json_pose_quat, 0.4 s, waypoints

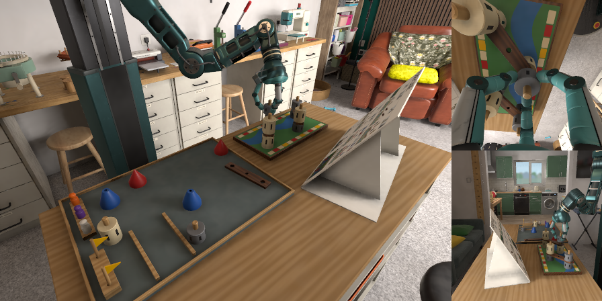R 500 210 114, 0 0 -100, -79 62 0, 34, tips 0 -25 152, 23 13 152, -22 13 152. Base. Camera 829 -547 470, -47 68 -56, 83 56 -2
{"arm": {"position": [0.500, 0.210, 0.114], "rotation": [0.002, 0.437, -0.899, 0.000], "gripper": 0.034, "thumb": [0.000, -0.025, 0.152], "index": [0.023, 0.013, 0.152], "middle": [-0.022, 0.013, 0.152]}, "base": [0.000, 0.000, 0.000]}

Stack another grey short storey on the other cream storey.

{"arm": {"position": [0.499, 0.210, 0.106], "rotation": [0.002, 0.440, -0.898, 0.000], "gripper": 0.020, "thumb": [0.000, -0.015, 0.148], "index": [0.010, 0.006, 0.147], "middle": [-0.011, 0.006, 0.147]}}
